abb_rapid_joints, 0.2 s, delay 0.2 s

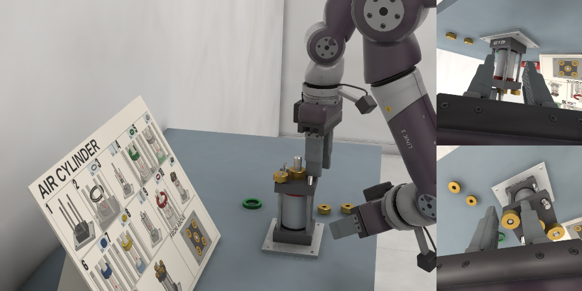R joints -21 41 32 80 0 27 27, 452 -37 142, -1 0 -100, 11 99 0, 34. L joints -3 49 63 97 -27 -80 -15, 367 73 88, 66 -48 -57, 59 81 0, 42. Torso joints 885. Base. Camera 173 1162 633, 34 -87 -35, -93 -37 1
T_ROB_R: MoveAbsJ [-21.1,40.9,32.0,80.1,0.4,27.5,27.1], vmax, fine, tool0;
T_ROB_R: g_MoveTo 34.2;
T_ROB_L: MoveAbsJ [-3.1,49.0,62.5,96.6,-27.1,-79.6,-15.0], vmax, fine, tool0;
T_ROB_L: g_MoveTo 41.6;
Set_torso [884.9];
Set_base [0.0,0.0,0.0];

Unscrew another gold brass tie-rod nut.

T_ROB_R: MoveAbsJ [-20.5,40.7,32.3,80.3,0.9,27.0,2.0], vmax, fine, tool0;
T_ROB_R: g_MoveTo 0.2;
